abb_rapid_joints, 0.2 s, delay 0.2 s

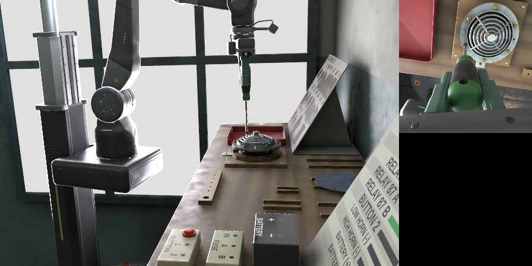R joints -7 21 80 0 78 -20, 518 -7 223, 1 0 -100, 45 -89 0, 31. Torso joints 424. Base. Camera 893 -1253 378, -38 90 -23, 93 38 -4
MoveAbsJ [-7.3,20.8,80.2,0.1,78.3,-19.7], vmax, fine, tool0;
g_MoveTo 31.4;
Set_torso [423.8];
Set_base [0.0,0.0,0.0];

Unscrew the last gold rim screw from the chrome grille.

MoveAbsJ [-7.1,21.4,80.1,-0.2,78.3,-70.4], vmax, fine, tool0;
g_MoveTo 21.4;
Set_base [0.0,-0.1,0.0];
